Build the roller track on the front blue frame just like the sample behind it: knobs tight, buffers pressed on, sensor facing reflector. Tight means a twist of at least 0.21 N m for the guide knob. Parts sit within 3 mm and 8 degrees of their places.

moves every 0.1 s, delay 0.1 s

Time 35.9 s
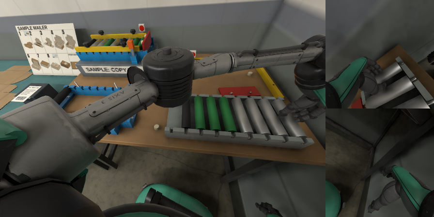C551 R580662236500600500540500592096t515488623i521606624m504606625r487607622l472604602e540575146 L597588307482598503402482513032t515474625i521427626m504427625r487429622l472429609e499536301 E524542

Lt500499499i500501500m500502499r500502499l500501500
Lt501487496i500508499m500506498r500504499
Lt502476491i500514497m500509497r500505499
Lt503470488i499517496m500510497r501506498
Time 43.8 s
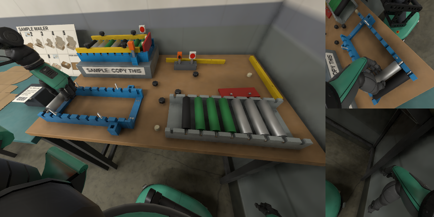C550 R581663236500600500540500592096t515488623i521606624m504606625r487607622l472604602e540575146 L383582342454588511413453515026t515469624i521429625m504429625r487430622l472431609e375532262 E524542

L501504500
L500505500
L500505500
L500504500
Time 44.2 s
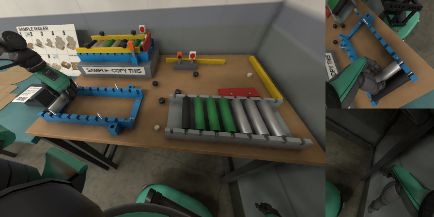C550 R581663236500600500540500592096t515488623i521606624m504606625r487607622l472604602e540575146 L383584342454588511413453515026t515469624i521429625m504429625r487430622l472431609e375532262 E524542

L500504500
L500504500
L500504500
L501505500
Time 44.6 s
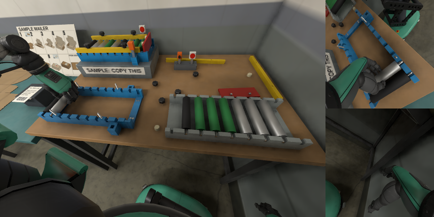C550 R581663236500600500540500592096t515488623i521606624m504606625r487607622l472604602e540575146 L383587342454588511413453515026t515469624i521429625m504429625r487430622l472431609e375532262 E524542

L501505500
L501503500
hold
hold
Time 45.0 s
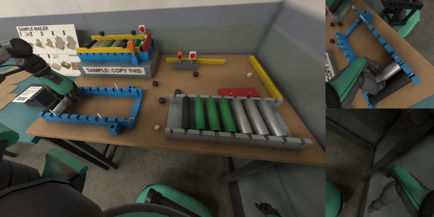C550 R581663237500600500540500592096t515488623i521606624m504606625r487607622l472604602e540575147 L383589342454588511413453515026t515470624i521429625m504429625r487430622l472431609e375532263 E524542

Lt502478492i500513497m500507498r500503500
L501500499t500492498i500504499m500502499r500501500
L502499499t500501500i500499500m500499500r500499500
L503496499t500501500i500498500m500498500r500498500l500498500
L506490498t500501500i500498500m500498500r500497500l500497500
L510484498i500498500m500498500l500497500
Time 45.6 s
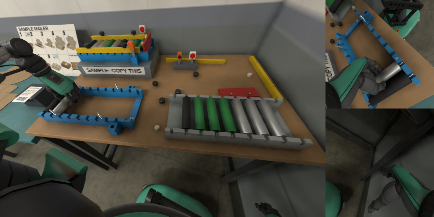C550 R581663236500600500540500592096t515488623i521606624m504606625r487607622l472604602e540575146 L384588342454588511413453515030t515472624i521428625m504428625r487429622l472431609e375532262 E524542

L517477497t500502500i500499500m501500500r500499500l500497500
L524473497t500505500i500501500m500502500r500501500l500497500
L531474496i500503500
L536478495r501501500e502503508
